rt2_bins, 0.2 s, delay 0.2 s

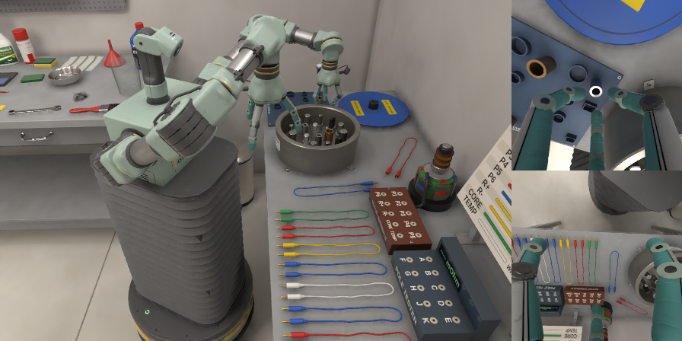R 383 -8 1162, 0 0 -100, 0 100 0, 142, tips 0 -82 147, 71 41 147, -71 41 147. L 359 592 932, 0 0 -100, 100 -9 0, 36, tips 0 26 147, 22 -13 146, -23 -13 146. Base. Camera 754 -776 1707, -37 69 -63, 89 45 -2

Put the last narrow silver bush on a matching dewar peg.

0 128 128 128 128 128 128 0 128 128 128 128 128 128 128 128 128 128 128 128 128 128 128 190 128 128 128 128 128 128 128 128 128 128 128 128
